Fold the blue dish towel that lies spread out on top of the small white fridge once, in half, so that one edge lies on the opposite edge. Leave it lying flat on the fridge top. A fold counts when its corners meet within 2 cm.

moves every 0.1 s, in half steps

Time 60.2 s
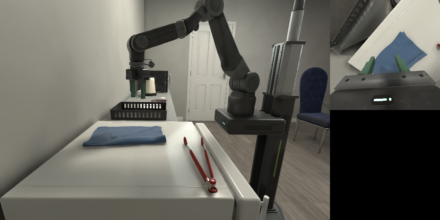C514 R470538438500600500578499437059e551436453

hold
hold
hold
hold
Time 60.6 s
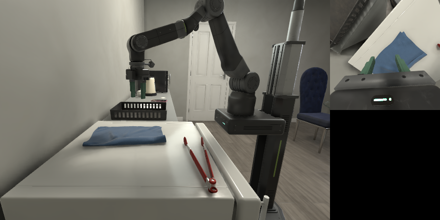C514 R470538438501600500578499437059e551436453

hold
hold
hold
hold
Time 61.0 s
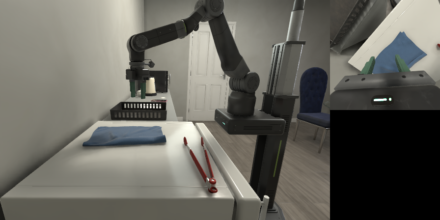C514 R470538438501600500578499437059e551436453

done
